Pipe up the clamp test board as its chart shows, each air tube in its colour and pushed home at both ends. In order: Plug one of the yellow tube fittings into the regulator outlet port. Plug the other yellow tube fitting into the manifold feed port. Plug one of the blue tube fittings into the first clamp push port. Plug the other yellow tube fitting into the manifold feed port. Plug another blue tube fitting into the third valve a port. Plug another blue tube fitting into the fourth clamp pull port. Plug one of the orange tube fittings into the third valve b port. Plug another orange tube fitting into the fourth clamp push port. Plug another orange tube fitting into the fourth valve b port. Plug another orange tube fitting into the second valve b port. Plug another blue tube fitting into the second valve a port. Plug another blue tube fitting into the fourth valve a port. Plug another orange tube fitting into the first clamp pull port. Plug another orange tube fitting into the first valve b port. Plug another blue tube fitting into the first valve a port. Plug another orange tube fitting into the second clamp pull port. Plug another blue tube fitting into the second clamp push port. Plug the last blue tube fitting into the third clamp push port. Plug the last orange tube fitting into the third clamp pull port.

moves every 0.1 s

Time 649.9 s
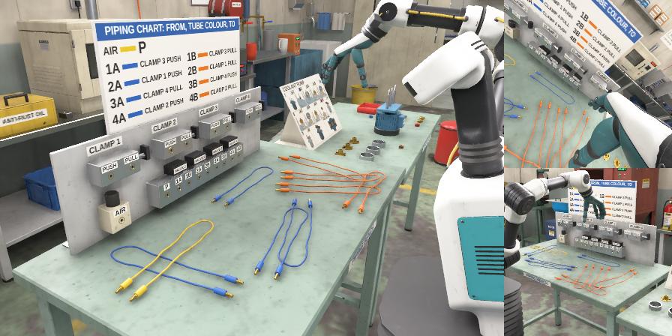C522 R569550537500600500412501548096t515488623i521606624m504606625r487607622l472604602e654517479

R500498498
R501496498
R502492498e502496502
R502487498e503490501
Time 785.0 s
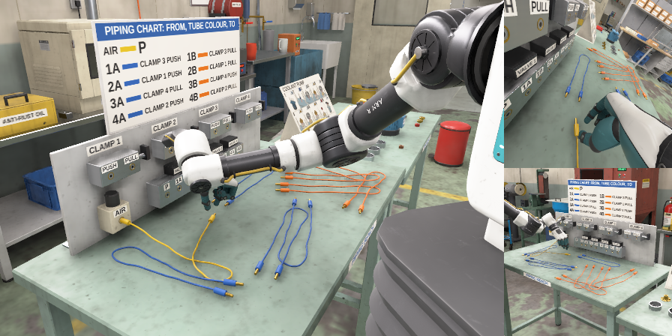C522 R476618475484598513565501576006t515532624i515562625m506544574r490540566l479539559e548565444

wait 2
Rt500499501i500502501
Rt499490502i499513502
Rt499475502i499528502
Rt500463499i499537498
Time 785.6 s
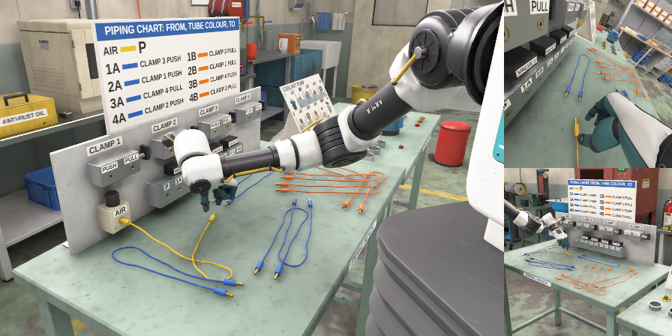C522 R476618475484598513565501576023t514522626i514575628m506544574r490540566l479539559e548565444

Rt501466497i501530496
hold
hold
Rt500497499
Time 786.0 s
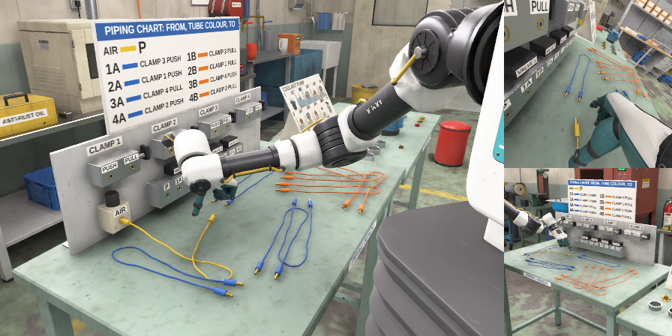C522 R476618475484598513565501576070t515489623i515605624m506544574r490540566l479539559e548565444

hold
R500498498500497500500t500515501i500489501
R499498496499494499500t500516500
R497497492498489498500t500514498i500487499
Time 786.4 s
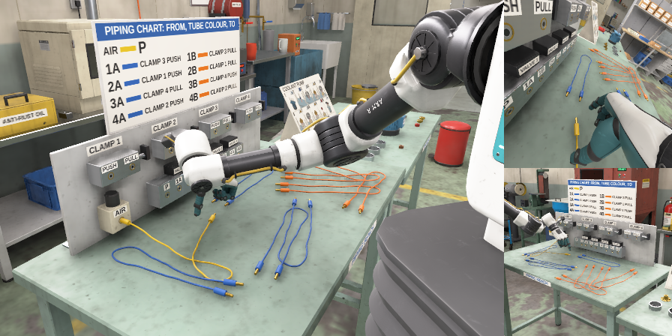C522 R476618475484598512562501579055t515500624i515596625m506544574r490540566l479539559e549565445

R495495489497485497500t500509493i500487489
R494495488496483497500t500511486i500485483
R494495487496482497500t501510485i501489485
R494496487496482497500t501511489i501490492
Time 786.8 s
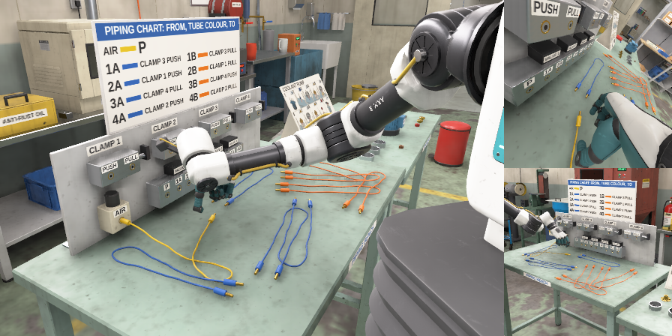C522 R474617470487599503542503591032t516514611i516578610m506544574r490540566l479539559e551563447

R494496488497482497500t501512495i501490498
R494496488497482497500i501495500
R494496487497482497500t500503499i501495500
R494496487497482497500t500499500
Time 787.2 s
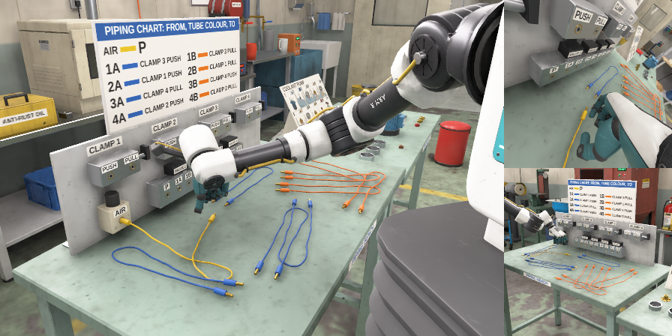C522 R472616465491600496518505598017t517525606i517570608m506544574r490540566l479539559e552560450

R495496487497481497500
R496497486497482497500t501502500
R496497487497482497500t500500499i500499500
R496498486497482497500t500503499i500496499m500500499r500500499l500500499
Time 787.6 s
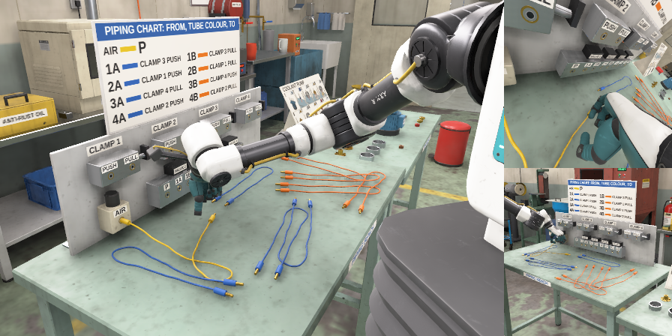C522 R470615460497600491495509600016t517524606i518567608m506544574r490540566l479539559e553556452

R496497486497482497500t500501500i500499500m499500500r500500501l500501500
R496497485497482497500t500505499i500496498m500500498r500500499l500501499
R496498485497481497500t500501501i500502501m500500501r500500501l500500501
R496499484497482497500
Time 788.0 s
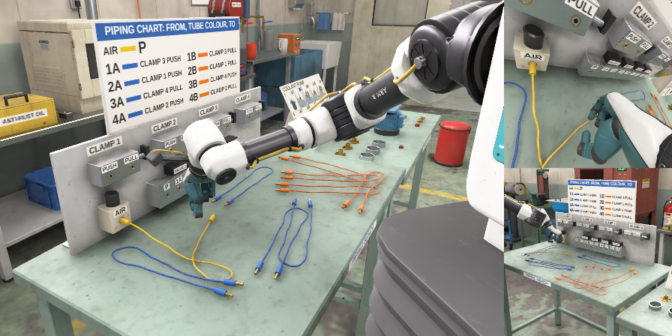C522 R468615454505599487467514593011t517528606i518564607m506544573r490540565l479539559e554553455

R496499484497482497500t500499501
R496498484497482498500
R497498485497481498500
R498499485497481498500
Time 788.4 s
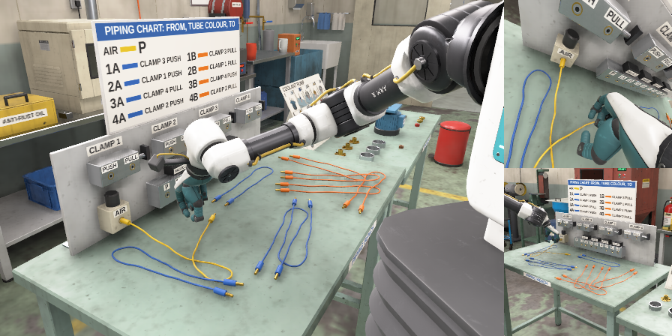C522 R467615448513598485444520581013t517527607i518567608m506544574r490540566l479539560e554551456

R498499485497482498500
R498498485497482498500
R498498485497482499500
R498498485497482499500
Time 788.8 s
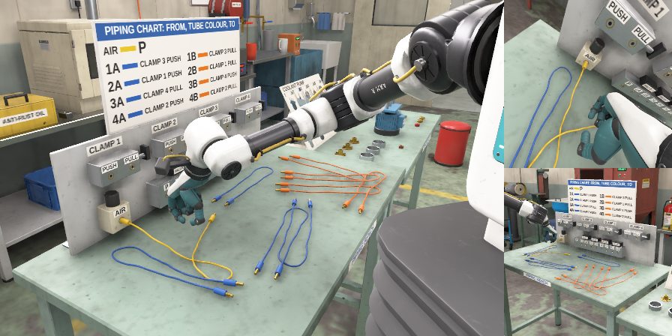C522 R467615442519597485426524563013t517527607i518567608m506544574r490540566l479539560e553548457

R499498484497482499500
R500498484497481499500
R501498484498481500500
R501498485498482500500
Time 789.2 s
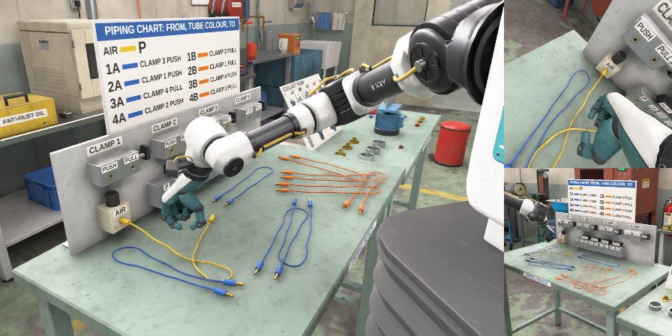C522 R467615436524596488412527540013t517527607i518567608m506544574r490540566l479539560e553545458

R500498485497482500500
R500497485497482500500
R501497485497482501500
R503498484497481501500
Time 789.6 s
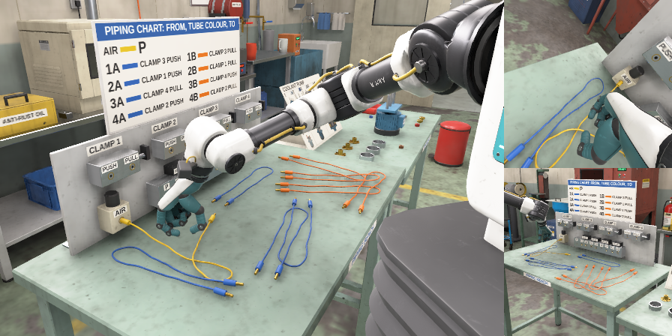C522 R467614430527596491405528515013t517527607i518567608m506544574r490540566l479539560e552543459

R503499485497481501500
R504499485497482501500
R504498485497482501500
R505498484497482502500
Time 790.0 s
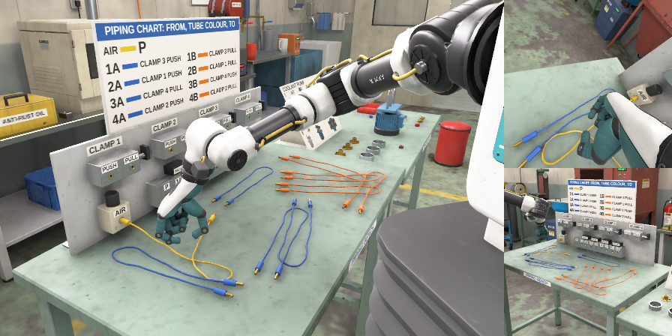C522 R468614425527596494404527492013t517527607i518567608m506544574r490540566l479539560e551540460

R505497484497482502500
R506498485497482502500
R506500486496482503500
R508502486496482503500
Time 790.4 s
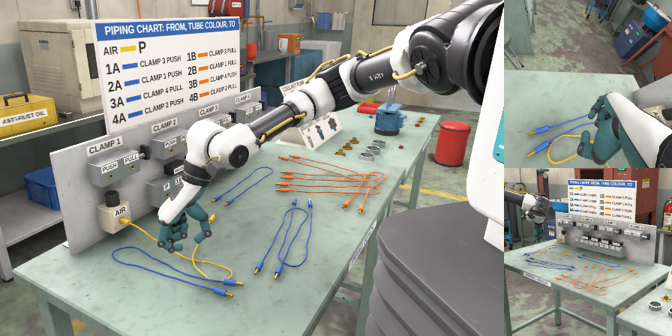C522 R471614419525597497410522462013t517527607i518567608m506544574r490540566l479539560e551537461

R509502486497482503500
R510502486497482503500
R511503486497482504500
R512504487496482504500
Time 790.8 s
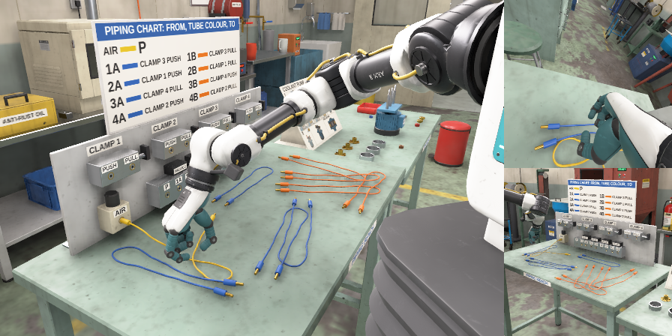C522 R474616414521598499422516440013t517527607i518567608m506544574r490540566l479539560e551537461

R513505487496482504500
R514507488496482505500
R516509489497483505500
R517510490497484505500
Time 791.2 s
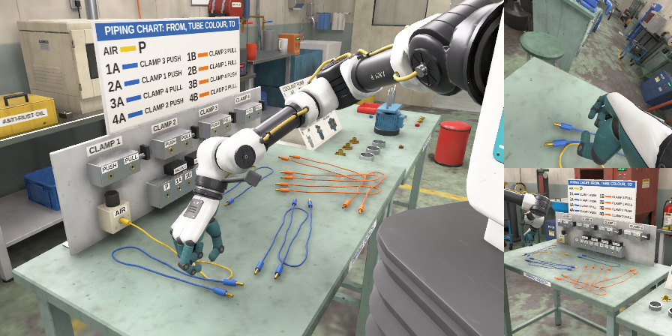C522 R480619409515599498439508421013t517527607i518567608m506544574r490540566l479539560e552537461

R517510491497485505500
R515509493497488505500
R513508495498491504500
R509505496499494502500
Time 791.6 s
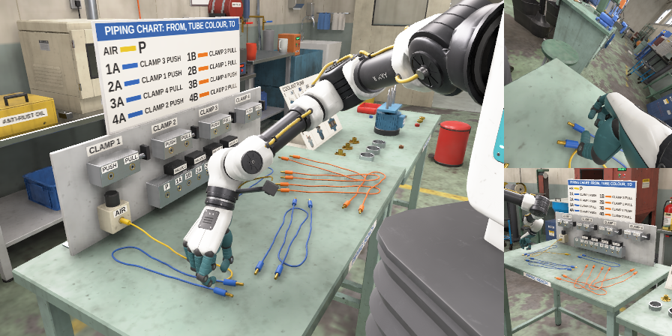C522 R486624406508600496454501411013t517527607i518567608m506544574r490540566l479539560e554537462

hold
hold
R500499499
hold
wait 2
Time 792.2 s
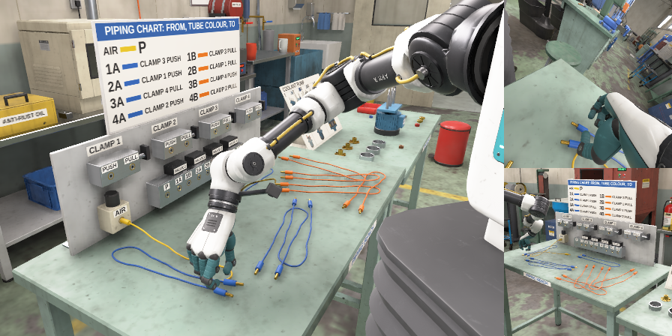C522 R487624406508600496456500410013t517527607i518567608m506544574r490540566l479539560e555538461

R499499499
hold
R499500499
hold
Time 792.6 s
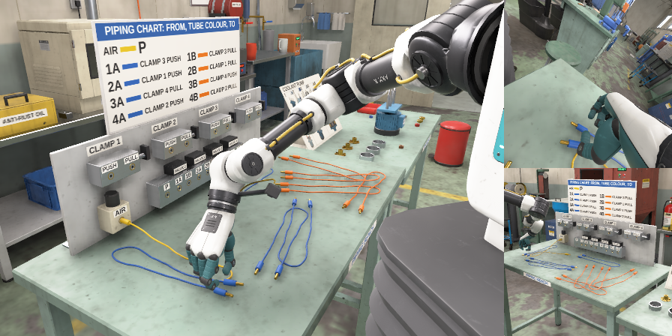C522 R486625406508600496456500410013t517527607i518567608m506544574r490540566l479539560e555539461

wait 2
Rt500500501i499501502
Rt501494508i498509510
Rt500481516i497523516
Rt498468515i498531513
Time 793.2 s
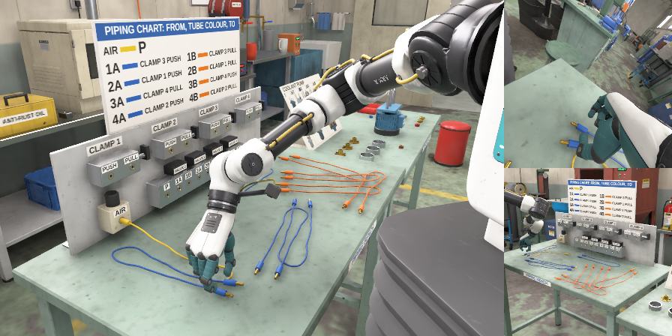C522 R486625406508600496456500410025t518520615i515578619m506544574r490540566l479539560e555540461

Rt498469508i500525505
Rt500481501i501512500
Rt499492499i501505499
Ri500504499
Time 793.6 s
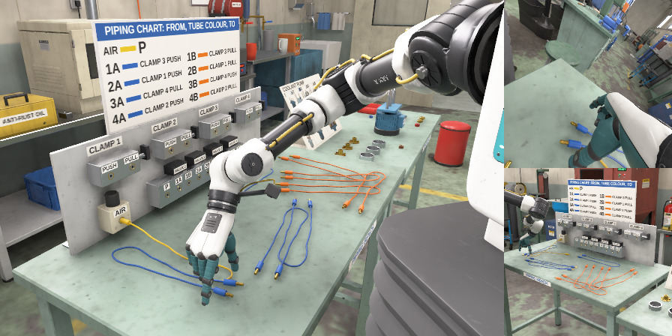C522 R486625406508600496456500410068t516490623i515603624m506544574r490540566l479539560e555540461

Rt499498500
R500499499500500501500t500512501i500489501
R500499499501499503500t500516501i500482502
R500500499502499505500i500484501
